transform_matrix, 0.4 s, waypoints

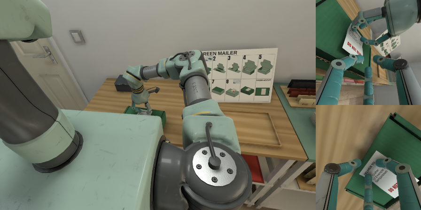R 518 74 891, 12 -1 -99, -99 10 -12, 36, tips 0 -26 147, 23 13 146, -23 13 146. L 392 77 921, 82 -50 -27, 28 -5 96, 24, tips 0 20 147, 17 -10 147, -17 -10 147. Base. Camera -69 -185 1506, 70 21 -69, 19 -98 -11
right matrix: -0.105 -0.987 0.119 0.518 -0.994 0.104 -0.012 0.074 -0.001 -0.119 -0.993 0.891; gripper: 0.036; thumb: 0.000 -0.026 0.147; index: 0.023 0.013 0.146; middle: -0.023 0.013 0.146
left matrix: 0.496 0.278 0.823 0.392 0.863 -0.054 -0.502 0.077 -0.096 0.959 -0.267 0.921; gripper: 0.024; thumb: 0.000 0.020 0.147; index: 0.017 -0.010 0.147; middle: -0.017 -0.010 0.147
base: 0.000 0.000 0.000

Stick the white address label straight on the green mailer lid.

right matrix: -0.105 -0.988 0.109 0.515 -0.994 0.105 -0.008 0.072 -0.004 -0.109 -0.994 0.897; gripper: 0.038; index: 0.022 0.015 0.148; middle: -0.024 0.016 0.148
left matrix: 0.505 0.253 0.825 0.384 0.858 -0.050 -0.511 0.106 -0.088 0.966 -0.243 0.934; gripper: 0.030; thumb: 0.000 0.024 0.147; index: 0.020 -0.012 0.147; middle: -0.020 -0.012 0.147
